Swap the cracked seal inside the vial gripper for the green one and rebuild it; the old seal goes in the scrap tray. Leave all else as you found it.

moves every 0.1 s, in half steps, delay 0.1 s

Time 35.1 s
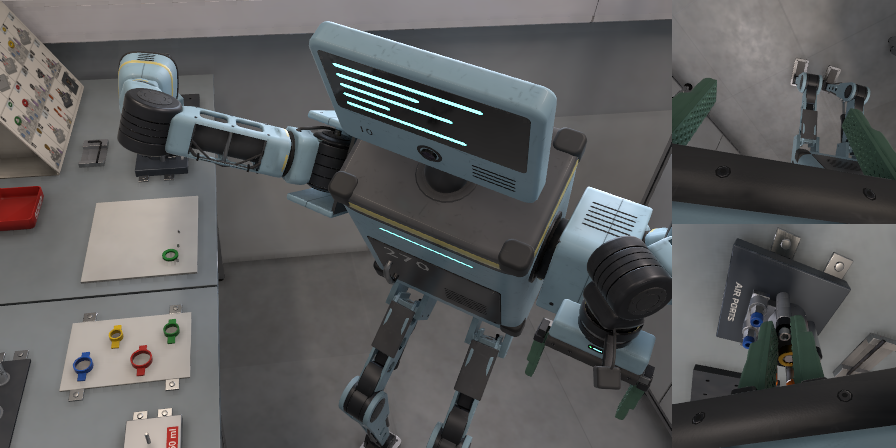C541 R403717571487598516420499440014e426649486 L586676372500600499416500554110e660621391

R497500497491570511487
R500500500503482497500
R503500503511414486500e506480505
R503500503514392483500
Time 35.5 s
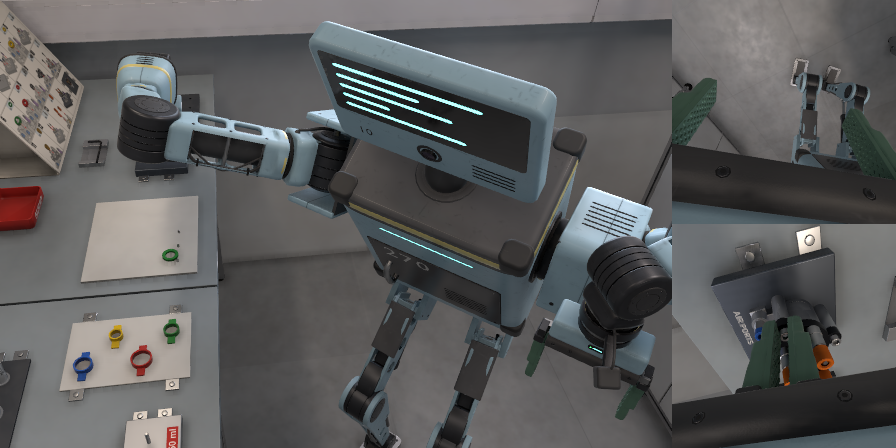C541 R403717570487598516403491476009e425651485 L586676372500600499416500554110e660621391

R503500503515390481500
R502498504515388481500
R502498504513414485515
R499500502500500500505
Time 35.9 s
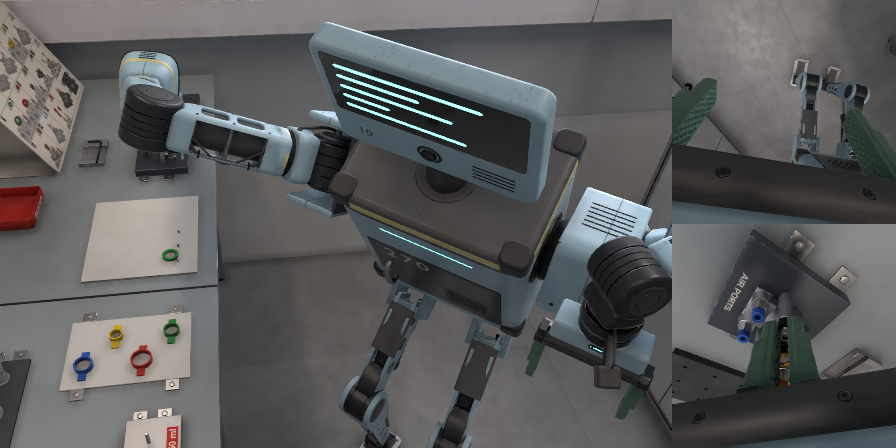C541 R404717571487598516452508412009e427646487 L586676372500600499416500554110e661622391

R498500496490578512500
R498502499486608517500
R497502497486610520500
R497500497485610519500
